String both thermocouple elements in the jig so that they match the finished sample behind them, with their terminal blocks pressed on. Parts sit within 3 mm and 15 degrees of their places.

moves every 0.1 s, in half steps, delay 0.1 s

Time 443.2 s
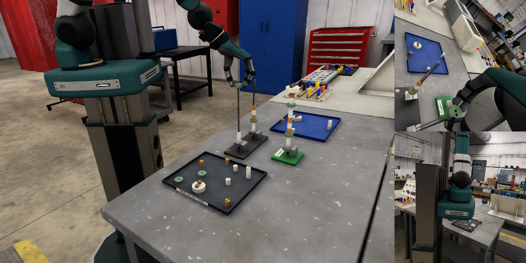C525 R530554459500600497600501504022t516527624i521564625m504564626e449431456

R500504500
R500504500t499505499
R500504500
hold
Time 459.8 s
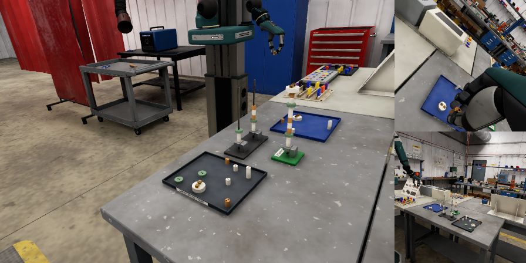C525 R591547569500600500568500427006t515536625i522557626m504557625e542415617

B443500500
B447500500
B451500500
B456500500
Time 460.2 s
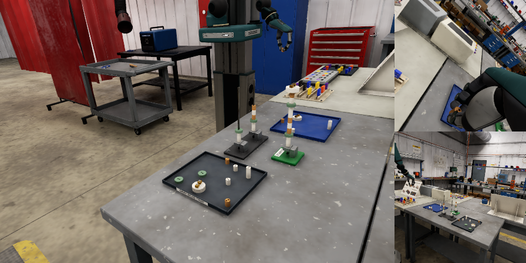C525 R606547587500600500568500427006t515536625i522557626m504557625e556415635

B462500500
B468500500
B474500500
B479500500
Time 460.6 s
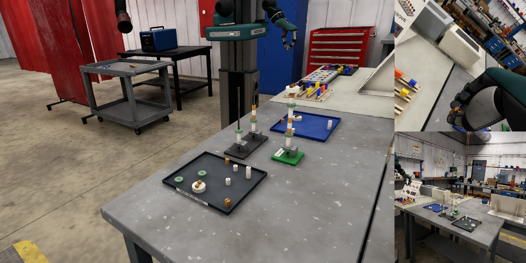C525 R615547599500600500568500427006t515536625i522557626m504557625e565415647

B485500500
B492500500
B498500501
B502500507
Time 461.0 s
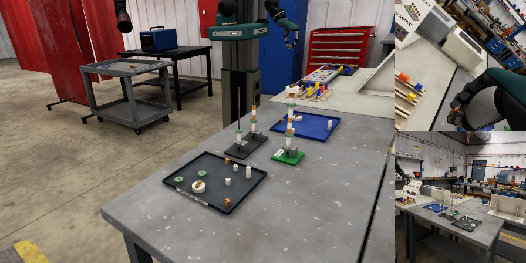C525 R617547603500600500568500427006t515536625i522557626m504557625e567415650

B504500516
B505500526
R501500501500498500500 B506500535
R501500501 B508500544
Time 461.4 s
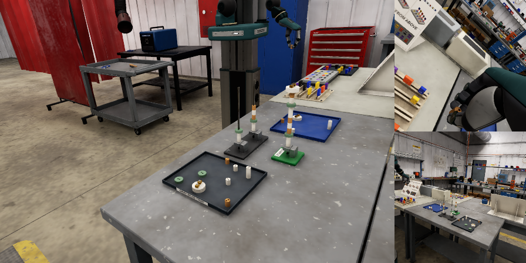C525 R622547606500600500574500432006t515536625i522557626m504557625e569415650

B509500552
B510501559
B511501565
B513501570
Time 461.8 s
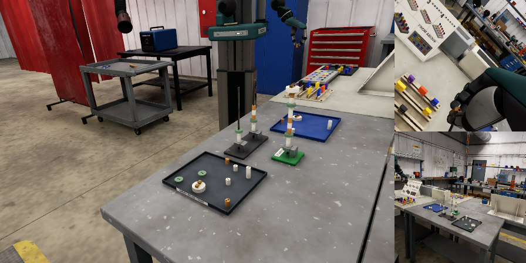C525 R634547616500600500585500447006t515536625i522557626m504557625e573416650

R500500500 B513501574
B514501578
B514501580
B514501581
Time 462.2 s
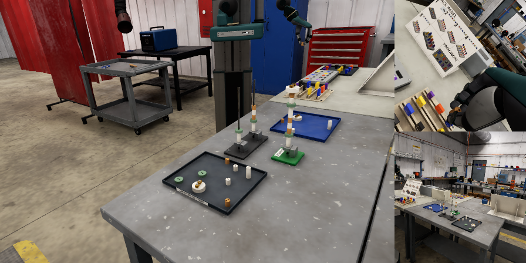C525 R645547632500600500595500468006t515536625i522557626m504557625e579416651

B514501581
B514501580
B514501577
B513501573
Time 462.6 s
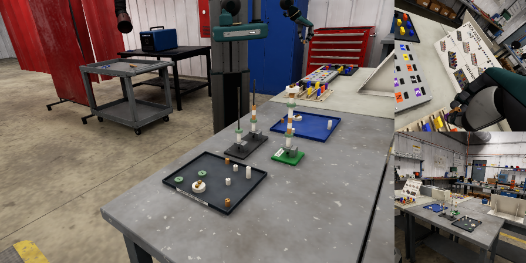C525 R653547650500600500600500491006t515536625i522557626m504557625e584416653

B512501569
B511501564
B510501557
B508501549
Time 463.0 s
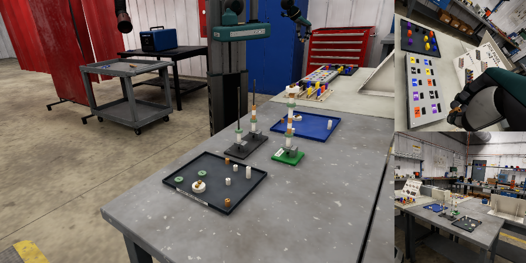C525 R656547667500600500599500511006t515536625i522557626m504557625e587416656

B507501541
B506501533
B504501524
R500500497 B502500514
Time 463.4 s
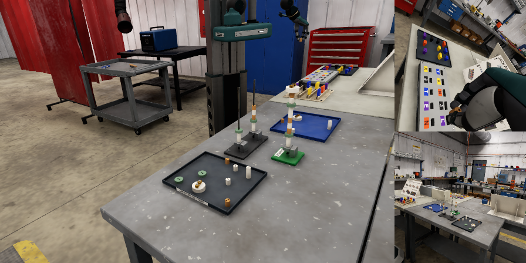C525 R656547675500600500598500521006t515536625i522557626m504557625e589416657

B501500506
R499500499500500500500
hold
hold
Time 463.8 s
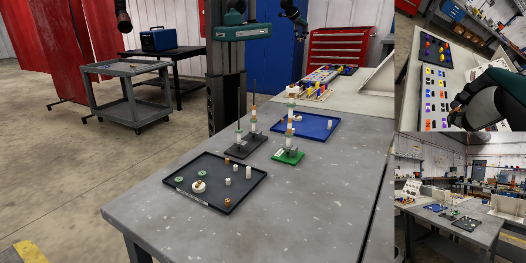C525 R656547676500600500598500522006t515536625i522557626m504557625e589416657

R500500497
R502500482500504500500
R503500463500510500500
R508500442500516500500
R509500427500520500500
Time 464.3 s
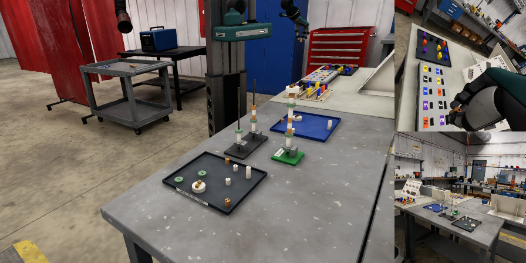C525 R656547671500600500599500517006t515536625i522557626m504557625e589415655

R511500414500524500500
R511498405500526500500t502508498i499494498m500497498
R505500402500526500500i499493498
R497500402500526500500t502509498
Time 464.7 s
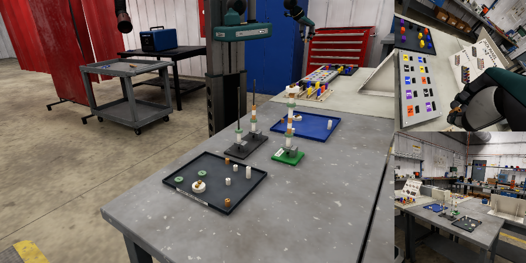C525 R658547653500600501600500499005t516536625i521557626m504556625e590415649

R488500399500526500500t501509498
R482500399499526499500
R480500399499526499500
R481500401499526501500
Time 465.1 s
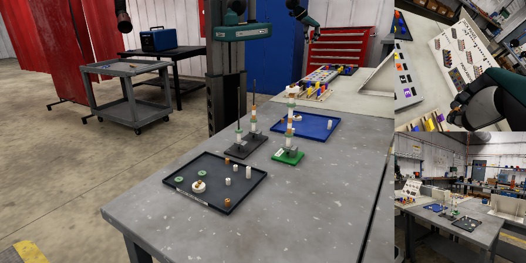C525 R656547633501600501598500479005t516536625i521556626m504556624e588415642

R481500401499526501500
R478500401500526500500
R467500404499526499500
R456500406499526499500
